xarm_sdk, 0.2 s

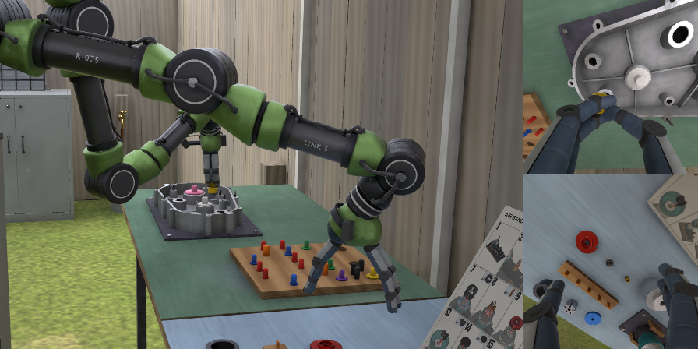R 706 -236 134, 0 -1 -100, 94 -34 0, 126, tips 0 -75 146, 12 74 147, -12 74 147. L 335 569 133, 7 -6 -100, -8 99 -7, 0, tips 0 -1 140, 12 -1 142, -12 -2 144. Base. Camera 668 -1392 567, -10 97 -20, 99 11 3
right.set_servo_cartesian([706.4, -236.4, 133.8, -180.0, 0.4, 70.2])
right.set_gripper_position(850)
right.move_thumb(0.0, -74.9, 145.6)
right.move_index(11.5, 73.6, 146.7)
right.move_middle(-11.5, 73.6, 146.7)
left.set_servo_cartesian([334.7, 568.7, 132.5, -176.1, 3.8, -175.0])
left.set_gripper_position(0)
left.move_thumb(0.0, -1.2, 140.5)
left.move_index(11.5, -0.8, 142.4)
left.move_middle(-11.5, -2.1, 143.5)
base.move(0.0, 0.0, 0.0)

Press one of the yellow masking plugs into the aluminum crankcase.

right.set_servo_cartesian([706.6, -236.5, 133.7, -180.0, 0.4, 70.2])
left.set_servo_cartesian([282.5, 611.7, 130.7, -176.4, 4.1, -167.6])
left.move_thumb(0.0, -17.0, 130.4)
left.move_index(11.5, 10.0, 136.4)
left.move_middle(-11.5, 12.9, 135.5)
